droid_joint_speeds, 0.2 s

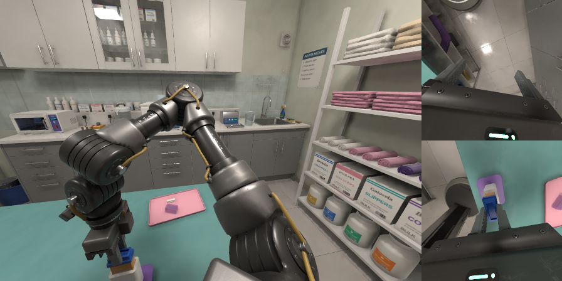R joints 130 30 -114 131 -65 24 -29, 405 -197 165, 0 0 -100, 62 -78 0, 22. L joints -20 139 23 107 -68 41 134, 444 442 264, 0 0 -100, 0 100 0, 110. Torso joints 621. Base. Head -64 20. Camera 90 -84 558, 41 -85 -34, -90 -44 0

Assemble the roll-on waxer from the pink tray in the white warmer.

[-0.03, 0.00, -0.01, 0.01, 0.00, -0.03, 0.01, 1.00, 0.00, 0.00, 0.00, 0.00, 0.00, 0.00, 0.00, 0.00, -0.001, 0.000, 0.000, 0.00, 0.00, 0.00]
